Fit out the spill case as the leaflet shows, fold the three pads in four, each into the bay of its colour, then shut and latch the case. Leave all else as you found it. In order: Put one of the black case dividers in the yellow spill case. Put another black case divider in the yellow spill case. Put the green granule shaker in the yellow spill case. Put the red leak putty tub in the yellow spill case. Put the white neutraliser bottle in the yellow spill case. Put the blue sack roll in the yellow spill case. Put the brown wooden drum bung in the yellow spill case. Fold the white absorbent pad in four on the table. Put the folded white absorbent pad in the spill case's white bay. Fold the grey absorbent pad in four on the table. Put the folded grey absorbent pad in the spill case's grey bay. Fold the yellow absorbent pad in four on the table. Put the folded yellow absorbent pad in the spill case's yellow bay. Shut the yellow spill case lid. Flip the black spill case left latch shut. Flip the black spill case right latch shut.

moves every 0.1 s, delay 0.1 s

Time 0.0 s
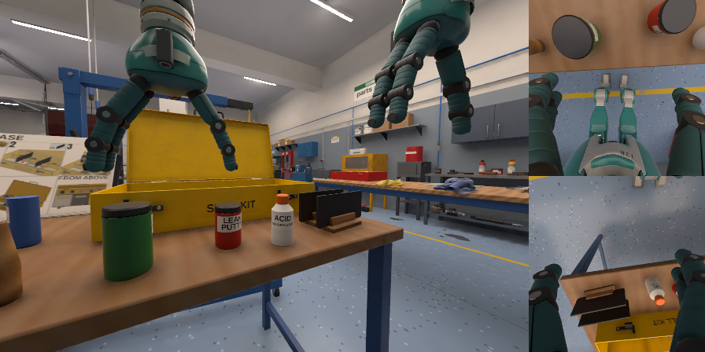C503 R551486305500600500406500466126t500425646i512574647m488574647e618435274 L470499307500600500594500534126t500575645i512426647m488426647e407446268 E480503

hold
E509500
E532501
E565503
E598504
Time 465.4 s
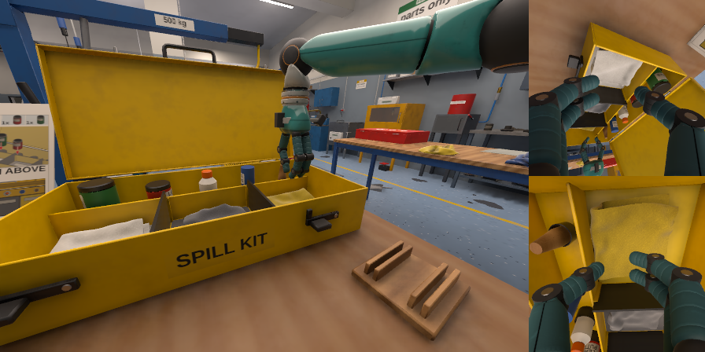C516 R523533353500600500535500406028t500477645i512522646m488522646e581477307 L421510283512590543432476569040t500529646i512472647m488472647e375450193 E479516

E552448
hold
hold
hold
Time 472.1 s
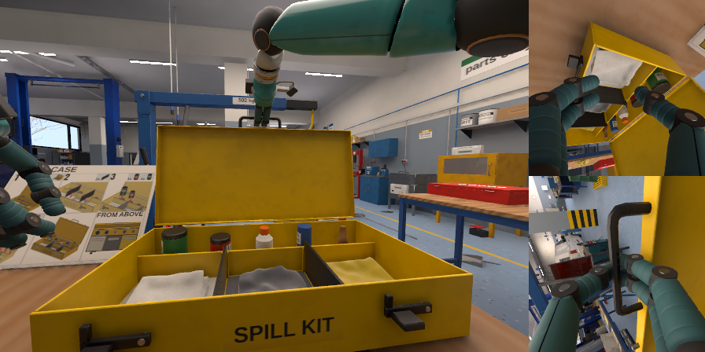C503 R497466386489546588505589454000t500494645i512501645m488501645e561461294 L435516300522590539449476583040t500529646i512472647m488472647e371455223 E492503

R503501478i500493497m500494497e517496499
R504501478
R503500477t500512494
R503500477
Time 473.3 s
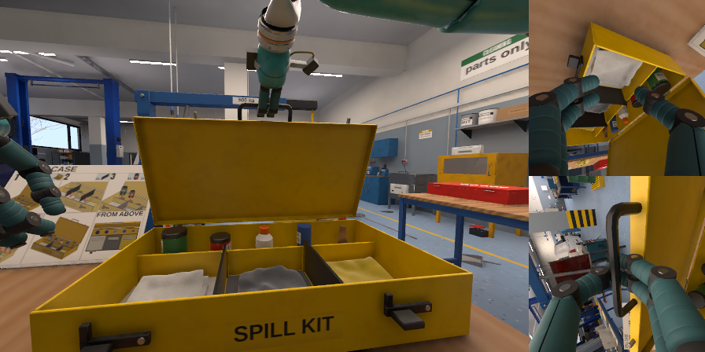C503 R500468355489547588505588454000t500495645i512501645m488501645e578459292 L435515300522590539449476583040t500529646i512472647m488472647e371455223 E492503

R503509479
R502509479
R502508481
R502508484
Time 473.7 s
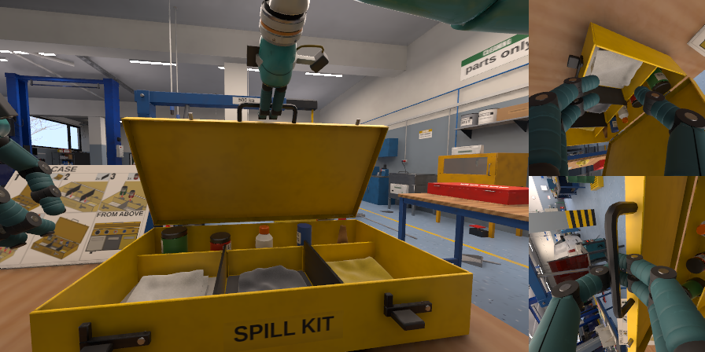C503 R501472346489547588506588454000t500495644i512501645m488501645e581460291 L435515300522590539449476583040t500529646i512472647m488472647e371455223 E492503

R502507488
R501505492
R501502496
hold
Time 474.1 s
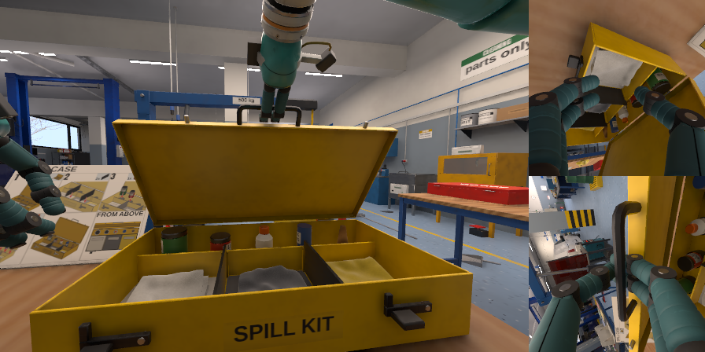C503 R502474341489547588505588454000t500495644i512501645m488501645e582461291 L435515300522590539449476583040t500529646i512472647m488472647e371455223 E492503

hold
Ri500492496
Rm500493497
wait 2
R499500501 B499500500
R499500503 B498499500
R499500504 B496499500
R499500504 B495499500
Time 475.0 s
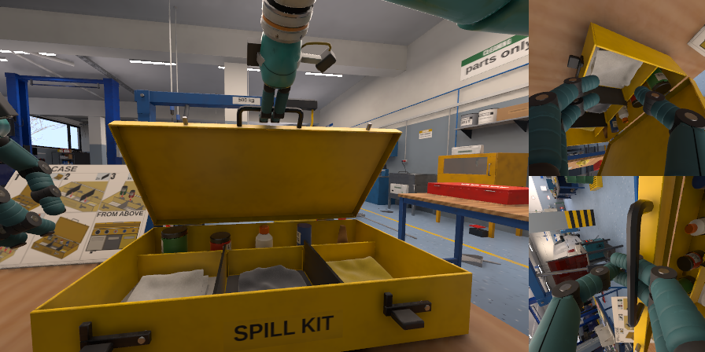C503 R502474341489547588505588454000t500495644i512501645m488502645e582461291 L435515300522590539449476583040t500529646i512472647m488472647e371455223 E492503

R499500505 B494500500
R498499507 B493499500
R497499508 B492499500
R498499509 B491499500
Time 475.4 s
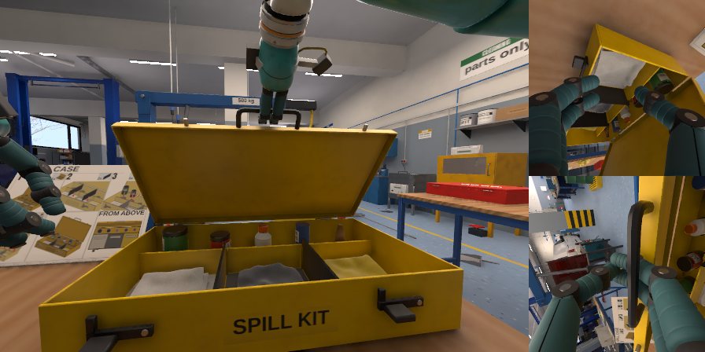C503 R501474344489547588505588453000t500495644i512501645m488502645e581461291 L435515300522590539449476583040t500529646i512472647m488472647e371455223 E492503

R497500510 B490499500
R496500510 B489498500
R497500511 B488498500
R497500512 B487498500
